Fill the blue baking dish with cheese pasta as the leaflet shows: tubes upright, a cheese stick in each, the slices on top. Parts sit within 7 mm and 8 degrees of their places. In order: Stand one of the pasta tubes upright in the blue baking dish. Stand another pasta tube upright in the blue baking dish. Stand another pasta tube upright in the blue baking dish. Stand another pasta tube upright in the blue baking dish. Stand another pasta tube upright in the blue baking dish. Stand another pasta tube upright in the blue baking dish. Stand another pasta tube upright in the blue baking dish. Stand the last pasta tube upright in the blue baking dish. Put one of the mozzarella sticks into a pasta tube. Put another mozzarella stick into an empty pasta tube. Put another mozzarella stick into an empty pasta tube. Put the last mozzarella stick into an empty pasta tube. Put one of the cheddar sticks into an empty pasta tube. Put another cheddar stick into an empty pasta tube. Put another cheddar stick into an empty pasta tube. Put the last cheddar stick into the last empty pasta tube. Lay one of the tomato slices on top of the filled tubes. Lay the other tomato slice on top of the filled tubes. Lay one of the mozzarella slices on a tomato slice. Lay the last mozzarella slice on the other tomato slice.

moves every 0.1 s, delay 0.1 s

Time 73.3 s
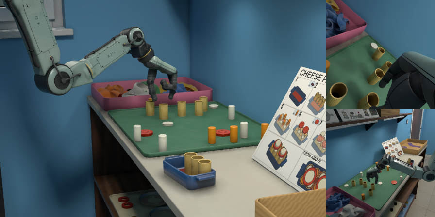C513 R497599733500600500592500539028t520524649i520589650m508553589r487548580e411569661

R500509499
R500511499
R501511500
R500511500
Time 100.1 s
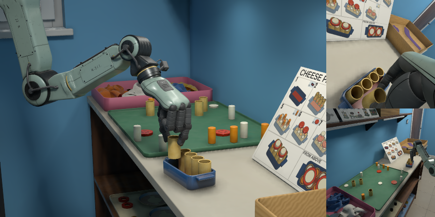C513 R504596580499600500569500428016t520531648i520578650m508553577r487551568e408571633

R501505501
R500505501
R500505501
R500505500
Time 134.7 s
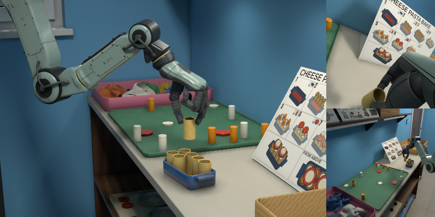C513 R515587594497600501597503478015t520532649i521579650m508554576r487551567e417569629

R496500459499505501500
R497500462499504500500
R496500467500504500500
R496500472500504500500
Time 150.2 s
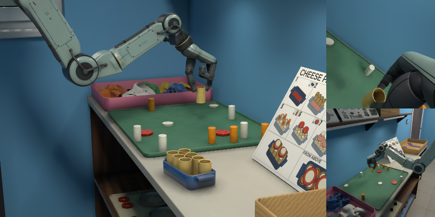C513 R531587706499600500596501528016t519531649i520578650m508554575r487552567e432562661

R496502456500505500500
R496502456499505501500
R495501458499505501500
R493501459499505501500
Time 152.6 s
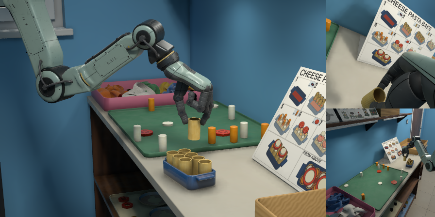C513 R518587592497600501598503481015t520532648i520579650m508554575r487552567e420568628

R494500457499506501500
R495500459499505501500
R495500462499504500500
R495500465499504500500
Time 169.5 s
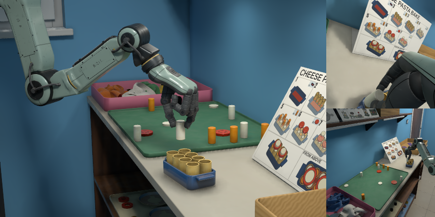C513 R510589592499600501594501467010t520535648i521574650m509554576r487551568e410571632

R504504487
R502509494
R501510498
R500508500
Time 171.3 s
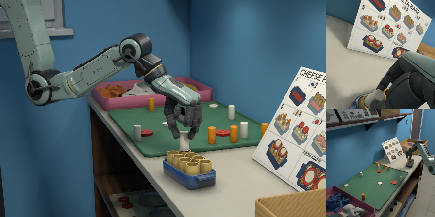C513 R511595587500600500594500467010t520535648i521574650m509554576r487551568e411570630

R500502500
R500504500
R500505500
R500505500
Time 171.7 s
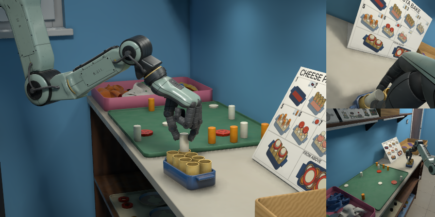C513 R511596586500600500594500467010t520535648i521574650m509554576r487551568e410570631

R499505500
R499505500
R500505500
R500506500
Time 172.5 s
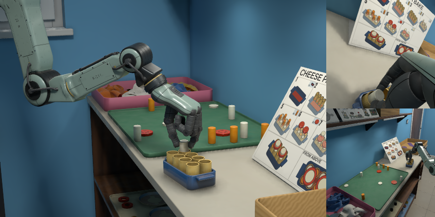C513 R511601586500600500594500467010t520535648i521574650m509554576r487551568e409571631

R499502501
R500501501
hold
R500500500
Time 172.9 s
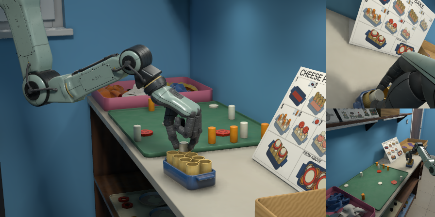C513 R511602586500600500594500467010t520535648i521574650m509554576r487551568e409571632

R500500500
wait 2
R500500500t500505499i501495499
Rt499500500i500499500
Rt500499500i500501500
hold
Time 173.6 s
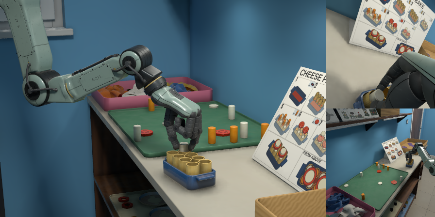C513 R511602586500600500594500467011t519534648i521575650m509554576r487551568e409571632

Rt501499500i500501500
Ri500501500
Rt500495500i499505500m500500501r500500501
Rt500493500i499509500m500501504r500498506
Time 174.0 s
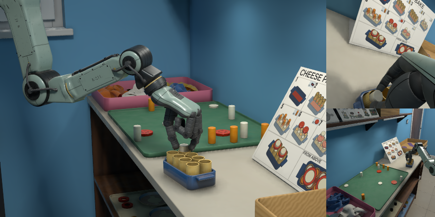C513 R511602586500600500594500467013t520533648i521576650m509554576r487551568e409571632

Rt500495500m500498508r500499506
Rm499498509r500499507
Rm499498508r500499506
Rm500500506r500499505
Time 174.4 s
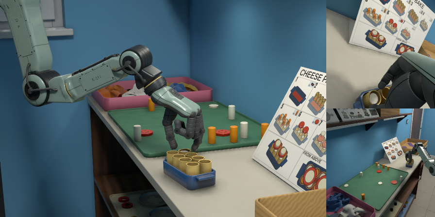C513 R511602586500600500594500467022t520527648i520585650m508552585r487550575e409571632

Rm500500503r500499503
Rt500501500m500500502
Rr500500501
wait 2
R500494500
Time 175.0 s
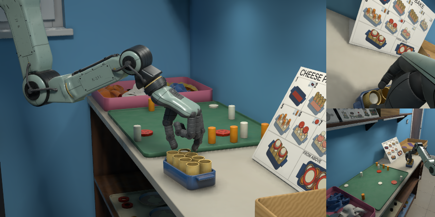C513 R511602586500600500594500467022t520528648i520585650m508552589r487549580e409571632

R499489501
R497488505500501500500
R495489511500502500500
R490493522500504500500
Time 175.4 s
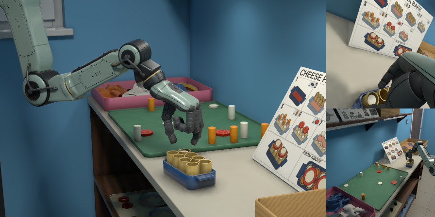C513 R510598588500600500594500466022t520528648i520585650m508552589r487549580e409571632

R486498531500506500500
R483501536500506501500
R483500538500506501500
R483501538500507500500
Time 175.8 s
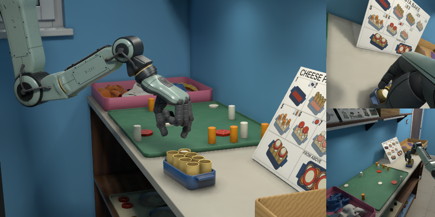C513 R503597602500600500591500458022t520528648i520585650m508552589r487549580e400573638

R484501538501507500500
R484501538501507501500
R484500537501507501500
R484500537500507500500
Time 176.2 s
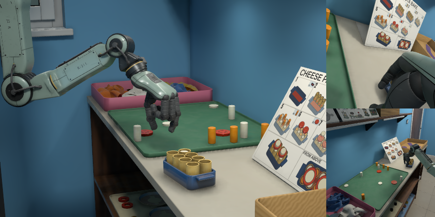C513 R496597618500600500585500448022t520528648i520585650m508552589r487549580e389573642

R484501538500507501500
R483501538501506501500
R482501537501506501500
R482500537501507501500
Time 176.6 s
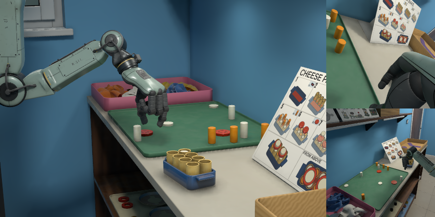C513 R487597635500600499579499439022t520528648i520585650m508552589r487549580e382573641

R483500537501507501500
R485501536501506501500
R486502532501505501500
R488501527501505501500
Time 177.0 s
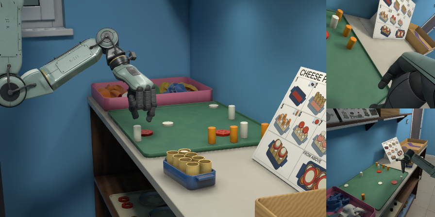C513 R480597651501600499572499431022t520528648i520585650m508552589r487549580e380573638

R490501522501504501500
R493504515501503501500
R496508510
R499509505
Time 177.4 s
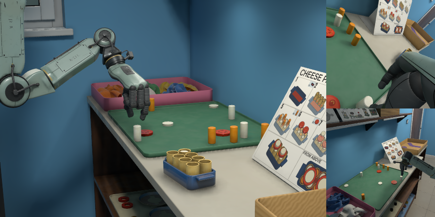C513 R475598659500600500568499426022t520528648i520585650m508552589r487549580e382573637

R500508501
R500505500
hold
hold
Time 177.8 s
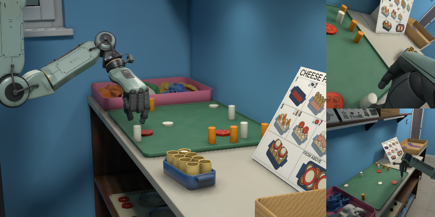C513 R475601660500600500568500427022t520528648i520585650m508552589r487549580e382573637

R500505500
R501511500
R501513500
R501513500
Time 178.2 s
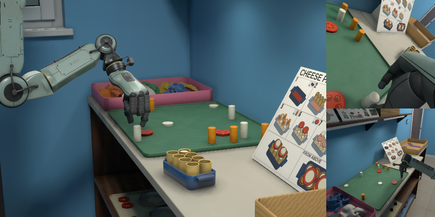C513 R475604660500600500568500427022t520528648i520585650m508552589r487549580e381573637

R501510500
R500506499
R500503499
R500501500
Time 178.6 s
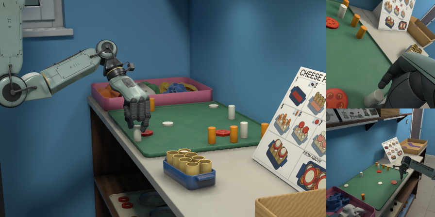C513 R476608660500600500568500427022t520528648i520585650m508552589r487549580e380573636

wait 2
Rt500501500i500497499
Rt500504500i500493499
Ri500494500
Rt499504500
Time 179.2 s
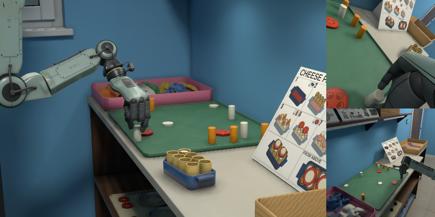C513 R476608660500600500568500427017t520530648i520581650m508552589r487549580e380573636

Rt499503500i500496500
Rt500503500i501495500
Rt500503500i500495500
Rt500504500i500495500
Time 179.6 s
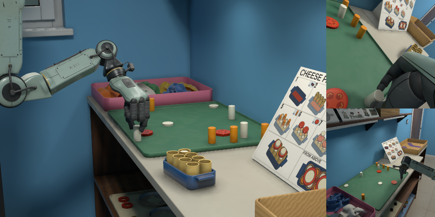C513 R476608660500600500568500427011t519534648i521576650m508552589r487549580e380573636

Rt500501500i500498500
Rt501504499i501495498m500500499r500500499
Rt501508498i502491497m500500496r500500496
Rt501510498i502490497
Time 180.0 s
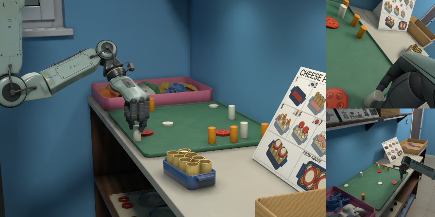C513 R476608660500600500568500427010t520534649i521574650m508552589r487549579e380573636

Rm500500496r500500496
R500499500t501510498m500500496r500500497
R500494500m500500496r500500497
R501488500m500500496r500500497
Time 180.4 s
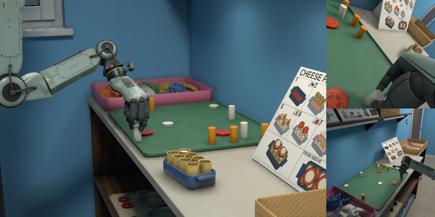C513 R476608660500600500568500427009t520535649i522574650m508552583r487549574e380573636

R501481500i501490497m500500496r500501497
R500476500
R501471498m500500497r500501497
R504469495500500501500
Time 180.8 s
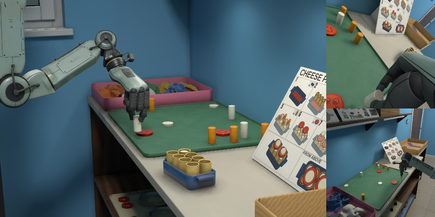C513 R476599660500600500568500427009t520535649i521574650m508552579r487550571e382573637

R508475486500499501500m500501498r500501498
R512484477500498500500
R517492469500498500500m500501499r500502499
R521497464500498500500
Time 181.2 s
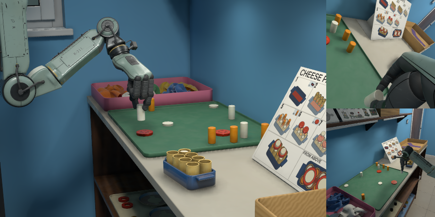C513 R480589652499600501569501428009t520535649i521574650m508553577r487551568e386573640

R522500462499497500500
R521500461499497499500
R517500461499497499500
R513500461499497500500
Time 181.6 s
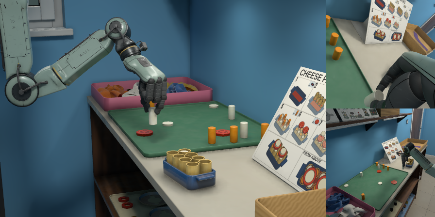C513 R490589635499600501573502431009t520535649i521574650m508554576r487552568e390573642

R512500460499497500500
R512500459499497499500
R511500458500497499500
R510500458500497500500
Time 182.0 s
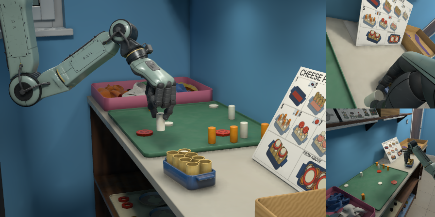C513 R496589617498600501576502435009t520535649i521574650m508554576r487552568e395573642

R510500458499497500500
R511499458499497500500
R510500458499497500500
R509500458499497500500
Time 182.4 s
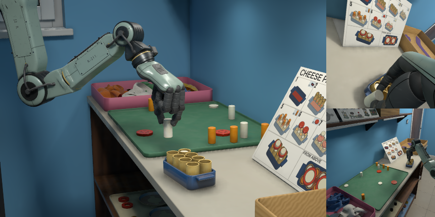C513 R501588598497600501579503439009t520535649i521574650m508554576r487552568e403572638

R508500462
R508500466500498499500
R507500470500498500500
R506500474499498500500
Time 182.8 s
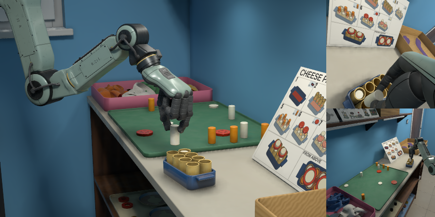C513 R505589582497600502582503442009t520535649i521574650m508554576r487552568e410570631

R505503482
R503506490
R501508497
R499508500
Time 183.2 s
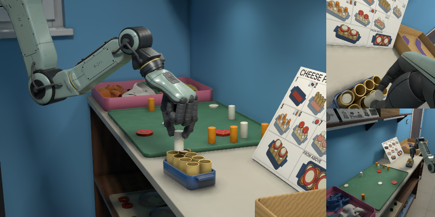C513 R507590575497600501582503443009t520535649i521574650m508554576r487552568e414569627

R499506501
hold
hold
hold
hold
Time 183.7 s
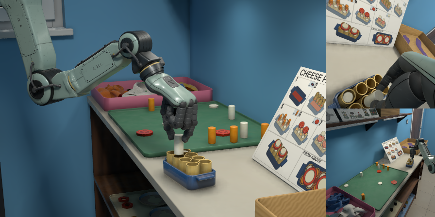C513 R507593575497600501582502443009t520535649i521574650m508554576r487552568e413570628

R500500500
R500501500
hold
R499502500
R499502500
R499502500
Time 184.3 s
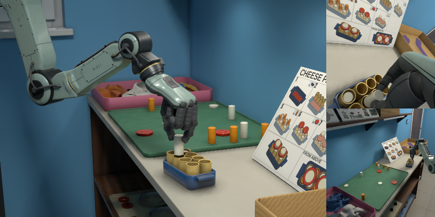C513 R507593575497600501582502443009t520535649i521574650m508554576r487552568e413570628

R500502500
R500502500
R500502501
R500503501
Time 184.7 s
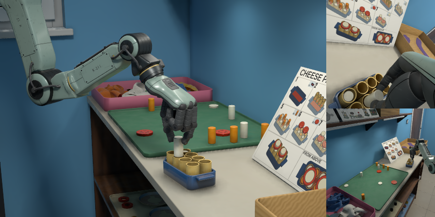C513 R507594575497600501582502443009t520535649i521574650m508554576r487552568e412570629

R500505500
R500505500
R500505500
R500505500
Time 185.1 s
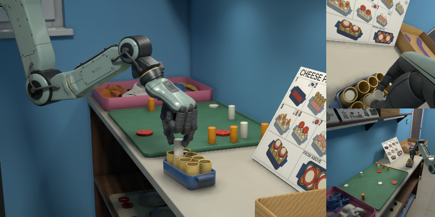C513 R507596575497600501582502443009t520535649i521574650m508554576r487552568e412570629

R499505500
R499505500
R500505500
R500505500
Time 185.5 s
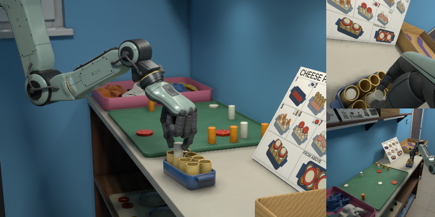C513 R507598575497600501582502443009t520535649i521574650m508554576r487552568e411570629

R500505500
R500505500
R500505500
R500504500
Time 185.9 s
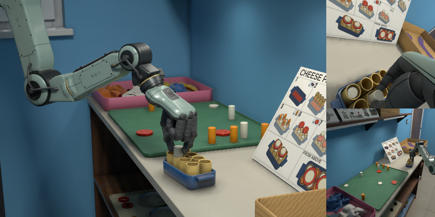C513 R507601575497600501582503443009t520535649i521574650m508554576r487552568e410570630

hold
R500501500
R500501500
R500501500
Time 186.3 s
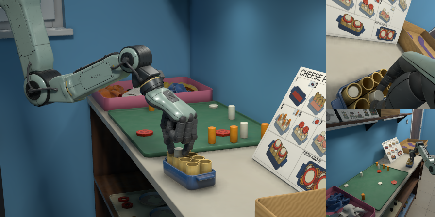C513 R507602575497600501582502443009t520535649i521574650m508554576r487552568e410570630

hold
hold
Rt500508498i501493498
Rt500503499i500498499
Rt500499500i500501500
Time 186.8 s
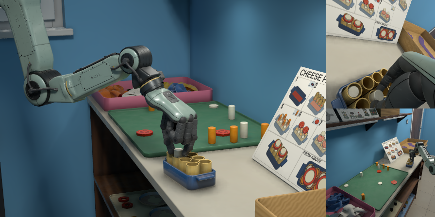C513 R507602575497600501582502443010t519535649i521574650m508554576r487552568e410570630

hold
Rt500499500
Rt500499500i500501500
Rt500497500i499503500
Rt500493500i499508500m500500502r500498503
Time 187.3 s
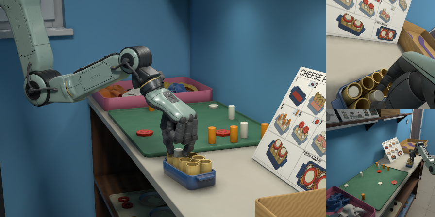C513 R507602575497600501582502443013t519533649i521576650m508554576r487552568e410570630

Rt500494500m500497505r500497507
Rt500497500i499505500m500499508r500497508
Rm500500507r500499507
Rm500500504r500499505
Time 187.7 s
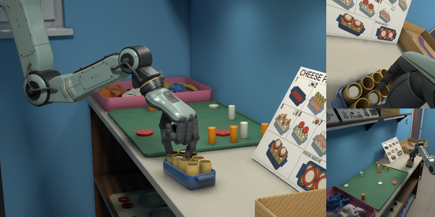C513 R507602575498600501582502443021t519527649i520584650m508552583r487549575e410570630

Ri500501500m500500503
Rm500500503r500500502
hold
Rm500500503
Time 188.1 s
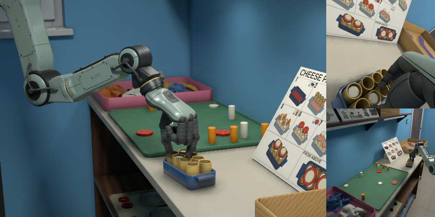C513 R507602575498600501582502443022t519527649i520585650m508552587r487548579e410570630

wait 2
R500495500
R500489501i499500500
R503488505500499500500
R508490511500498500500
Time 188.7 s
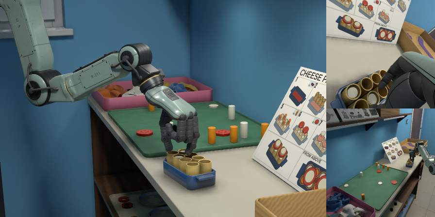C513 R507600575498600501582502443022t519527649i520585650m508552589r487549580e410570630

R515494521500496500500i500499500
R520498530500495500500
R521500534500494500500
R522500534501494499500
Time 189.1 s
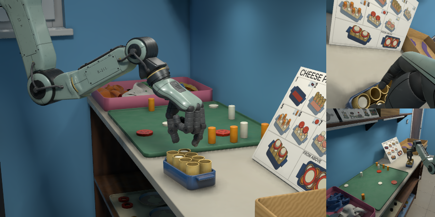C513 R513597584498600500585502448022t519527649i520585650m508552589r487549580e413570631

R523501535501494499500
R524501535500493500500
R525499535500493500500
R525499536501494499500
